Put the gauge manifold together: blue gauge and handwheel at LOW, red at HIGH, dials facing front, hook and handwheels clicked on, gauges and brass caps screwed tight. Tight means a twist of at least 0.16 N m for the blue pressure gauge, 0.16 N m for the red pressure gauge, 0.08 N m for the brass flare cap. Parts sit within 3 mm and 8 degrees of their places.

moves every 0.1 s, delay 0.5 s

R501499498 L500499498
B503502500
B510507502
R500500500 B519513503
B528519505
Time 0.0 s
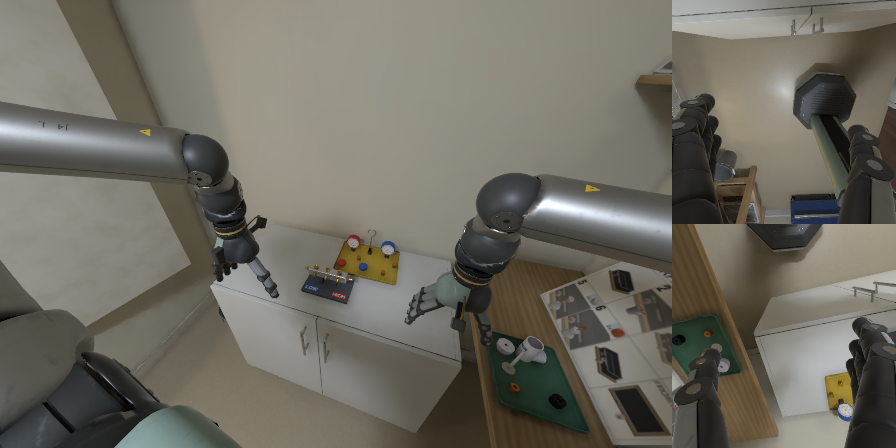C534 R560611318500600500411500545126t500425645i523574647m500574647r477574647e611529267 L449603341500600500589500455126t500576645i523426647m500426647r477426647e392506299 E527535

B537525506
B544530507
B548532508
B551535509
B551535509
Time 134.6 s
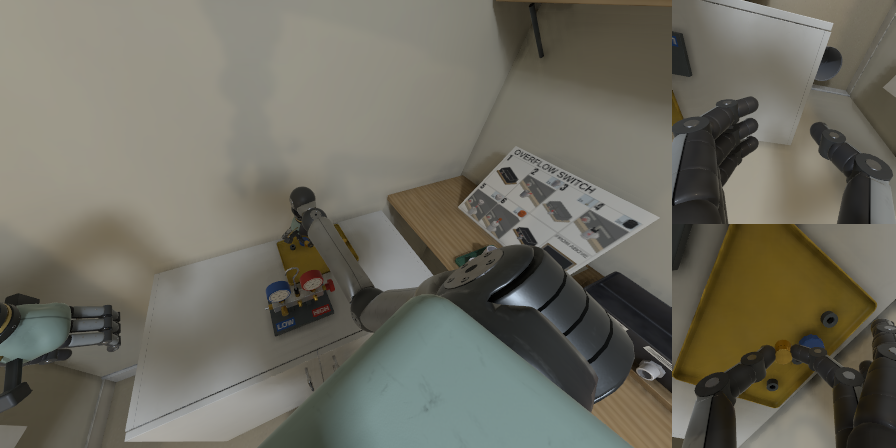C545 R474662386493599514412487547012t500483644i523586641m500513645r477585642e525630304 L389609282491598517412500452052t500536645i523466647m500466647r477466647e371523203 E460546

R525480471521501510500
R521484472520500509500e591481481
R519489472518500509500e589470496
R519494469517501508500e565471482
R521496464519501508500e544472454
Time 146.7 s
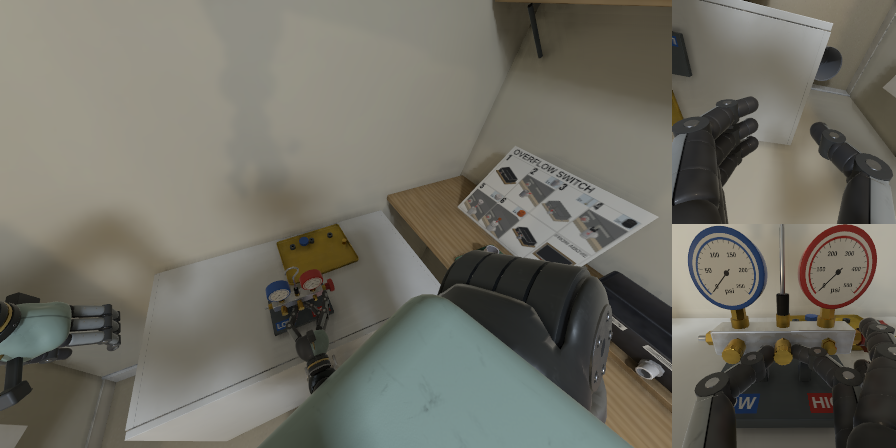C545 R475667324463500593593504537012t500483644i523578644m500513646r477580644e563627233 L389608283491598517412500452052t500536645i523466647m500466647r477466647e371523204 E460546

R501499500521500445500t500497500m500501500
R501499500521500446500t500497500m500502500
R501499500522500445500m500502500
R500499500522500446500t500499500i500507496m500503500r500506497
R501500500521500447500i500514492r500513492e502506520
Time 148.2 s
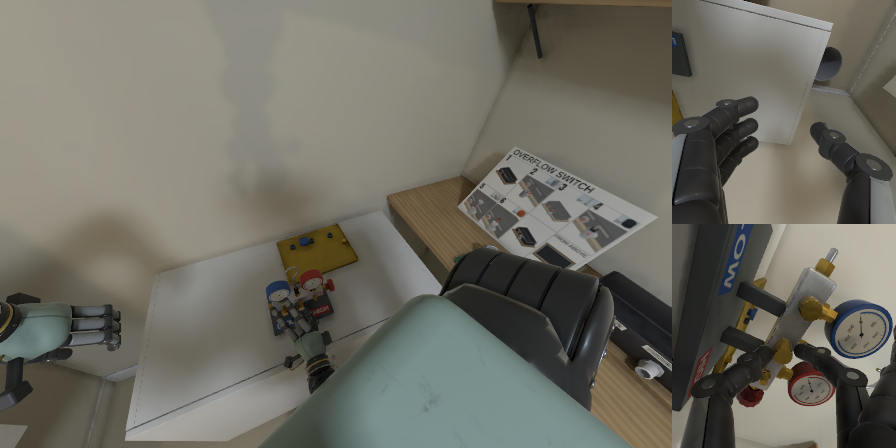C545 R475667324463500593443421477019t500480644i523601630m500517646r477601630e568633252 L389609283491598517412500452052t500536645i523466647m500466647r477466647e371523204 E460546

R501500499483500544500t500519491i500494505m500472484r500494505
R502500499479500554500t500520491i500494505m500471484r500494505
R502499498478499556500t500520491i500494505m500470484r500493505
R501499498479499554500i500493505m500469483r500493505
R501500499478500556500e497496484
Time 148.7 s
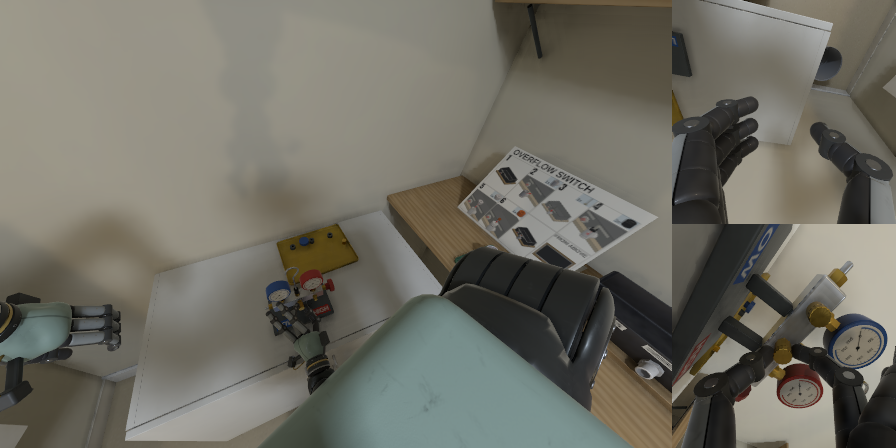C545 R475666324464500593437427475013t500482644i523602630m500513646r477601631e567633252 L389609283491598517412500452052t500536645i523466647m500466647r477466647e371523204 E460546

R501500499478500555500i500493504m500470484r500494504
R501500498478500555500i500493504
R501500498478500555500i500493504
R501500499478500555500i500493504m500471484
R501500499478499555500t500519492i500493503e494494484
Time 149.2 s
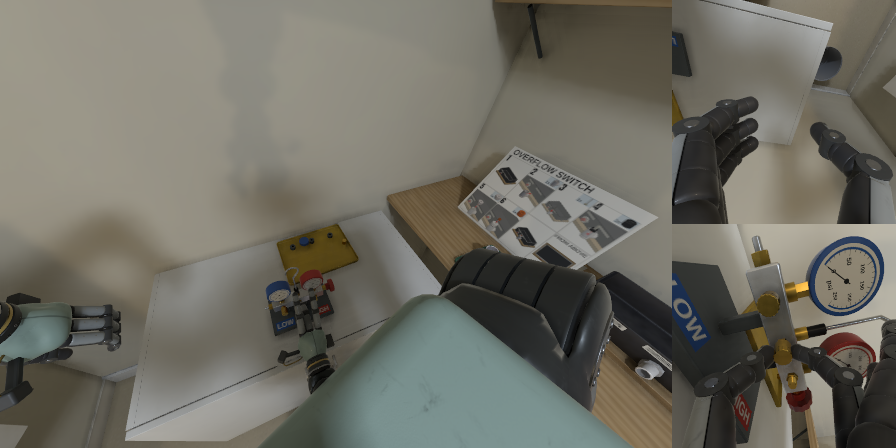C545 R475666324463500593525404509012t500483644i523593637m500513645r477591639e567631244 L389609283491598517412500452052t500536645i523466647m500466647r477466647e371523204 E460546

R501500499480499552500t500514494i500496502m500478489
R501500499488500531500t500505498i500501499m500492497
R501499499498500506500t500499500i500505498m500500501
R501499499509500478500m500501500
R501499499517500456500t500499500
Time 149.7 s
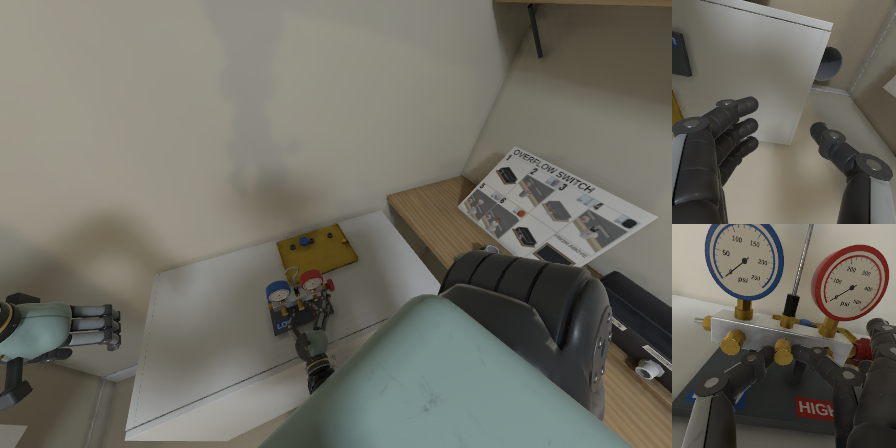C545 R475667324464500593589471535012t500483644i523584642m500513646r477585642e564628234 L389609283491598517412500452052t500536645i523466647m500466647r477466647e371523204 E460546

R502499500521500446500t500499500m500500499e509508521
R502499500522500445500t500497500m500501499
R501499500522500446500m500501499
R501499500522500446500
R501499500521500446500i500502499m500501500r500503498
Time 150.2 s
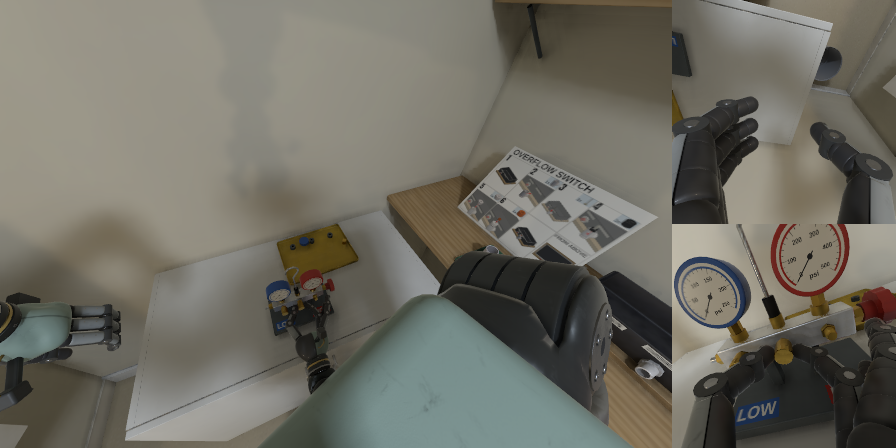C545 R475667324464500593590527535015t500482644i523583643m500515647r477585643e563627231 L389609283491598517412500452052t500536645i523466647m500466647r477466647e371523204 E460546

R501499500522500445500i500510494m500502501r500509494
R500499500522500446500t500499501i500512492m500503501r500509494e501506520
R500500500521501446500i500516488m500500501r500515488
R501500500522501446500t500503501m500496500
R501499500520500450500i500507494
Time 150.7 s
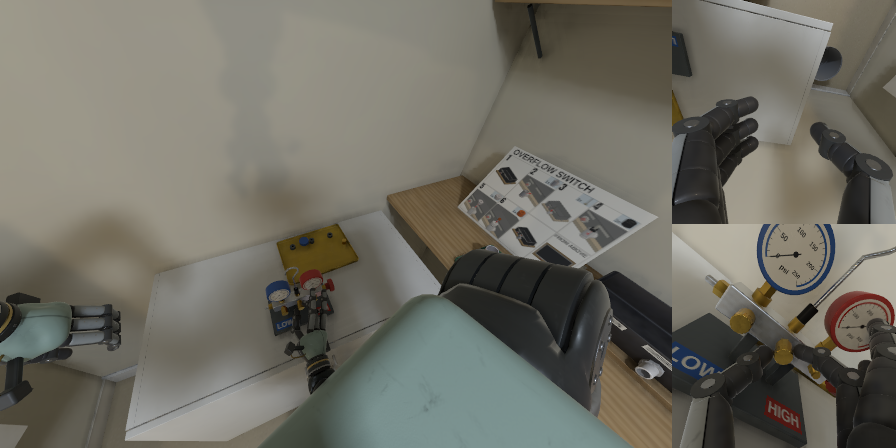C545 R475666324463500593557421522020t500479644i523584642m500517646r477585643e566630241 L389609283491598517412500452052t500536645i523466647m500466647r477466647e371523204 E460546

R501499500512500470500t500505500m500495500
R501499500504500490500t500505500
Rt500508497i500499501m500489495r500499502
Rt500515493i500495504m500477488r500496503
R501500500498500504500t500517492i500494505m500475487r500494505
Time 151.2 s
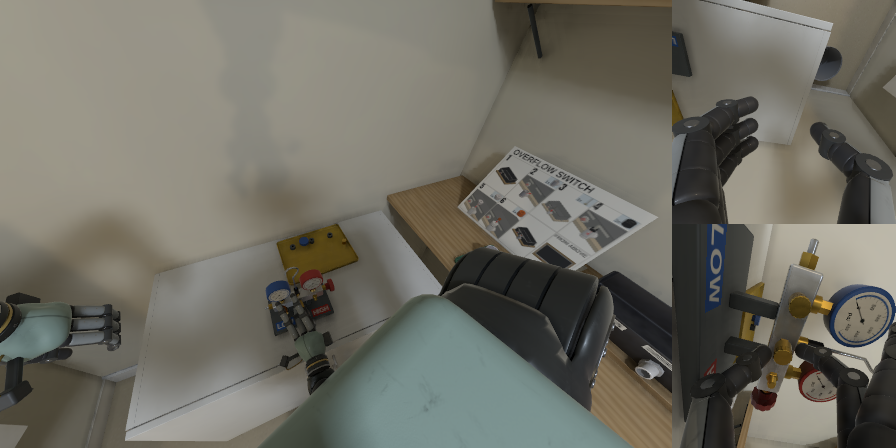C545 R475666324464500593458411483022t500479645i523600631m500518647r477599632e567633251 L389609283491598517412500452052t500536645i523466647m500466647r477466647e371523204 E460546

R501500499491500523500t500515493i500494505m500478489r500494505
R501499498483500544500t500516493i500494505m500476489r500494505e499498490
R501499499479500554500i500494505m500475488r500493505
R501499499478500554500i500493505r500493505
R502499499478500556500r500493504
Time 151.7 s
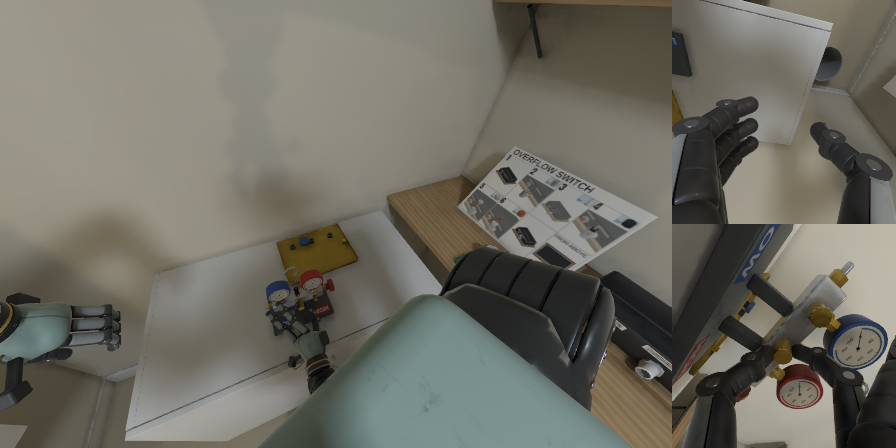C545 R475666324463500593435428474013t500483645i523601630m500514646r477601630e567633253 L389609283491598517412500452052t500536645i523466647m500466647r477466647e371523204 E460546

R501500499478500556500m500476488r500493504
R501500499478499555500i500497502r500493504
R501500499479499555500i500496502m500476489r500493504e497495485
R501500499479500555500r500493504
R501500498478500554500
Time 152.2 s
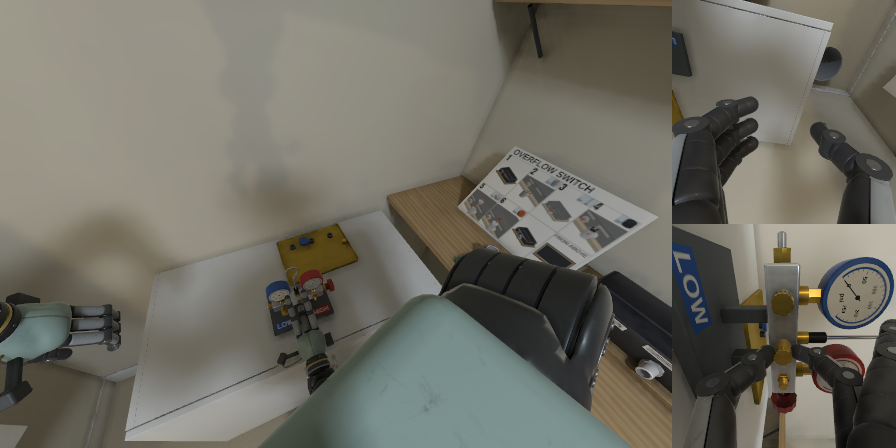C545 R475666324464500593504400502012t500483644i523592638m500513646r477591638e567632247 L389609283491598517412500452052t500536645i523466647m500466647r477466647e371523204 E460546

R501500499478500555500i500496502m500477489r500496502
R501500499480500551500t500512495m500482492r500498501
R501500498488500531500t500504499i500499500m500494498r500501500e497497492
R501499499498499505500t500499500i500502499m500501500r500502499
R501499499509499478500
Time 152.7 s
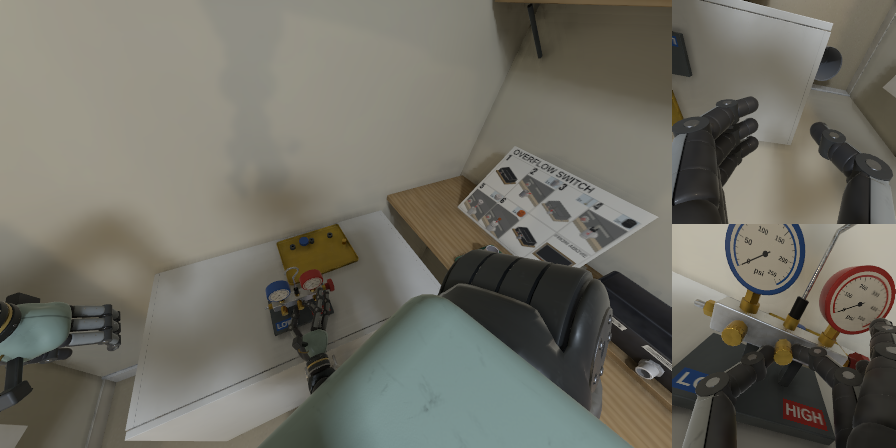C545 R475667324464499593586461533012t500483644i523586642m500513646r477582643e565629237 L389609283491598517412500452052t500536645i523466647m500466647r477466647e371523204 E460546

R502499499517500456500t500499500
R501499500521500447500t500499500m500500499
R501499500522500445500t500497499m500502499
R501500500522500446500t500496499
R501500500522500446500t500497500m500502500e504507521
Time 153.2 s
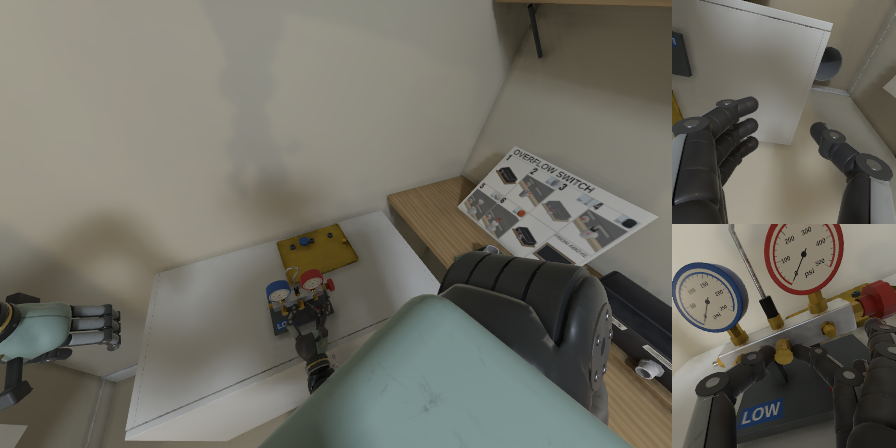C545 R475667324463500593589531535015t500483645i523583643m500515647r477580645e563627231 L389609283491598517412500452052t500536645i523466647m500466647r477466647e371523204 E460546

R501499500522500446500t500499500i500501499r500502499
R501499500521500447500i500508495m500502501r500511494
R501499500521501447500i500512492r500514492
R500499500522501446500t500500501i500516488m500500501r500520486
R500500499522500446500t500503501m500495500e500505519
